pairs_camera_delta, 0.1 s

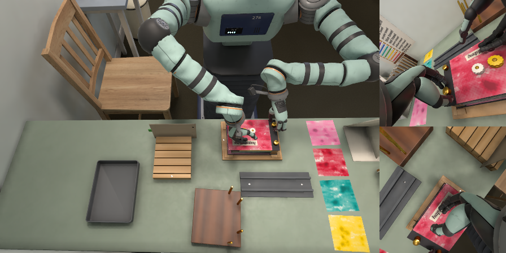R 212 45 851, 83 40 38, -51 27 82, 35, tips 12 15 104, 20 63 105, 5 63 105. L 312 -10 889, 5 44 89, -39 -82 43, 25, tips 13 -21 104, 20 -59 106, 5 -58 105. Base. Camera 883, -5 -45 -89

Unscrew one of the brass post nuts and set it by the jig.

R: position x=+0 y=+2 z=+3 rotation rx=+0.0 ry=+0.2 rz=-0.1 grip=+6 thumb thumb_x=+0 thumb_y=+0 thumb_z=+0 index index_x=+0 index_y=+0 index_z=+0 middle middle_x=+0 middle_y=+10 middle_z=+1 | L: position x=+2 y=+0 z=+2 rotation rx=+1.4 ry=+11.2 rz=+22.3 grip=+1 thumb thumb_x=+0 thumb_y=+0 thumb_z=+0 index index_x=+0 index_y=+0 index_z=+0 middle middle_x=+1 middle_y=+0 middle_z=+0 | base forward=+0 left=+0 turn_left=+0.0
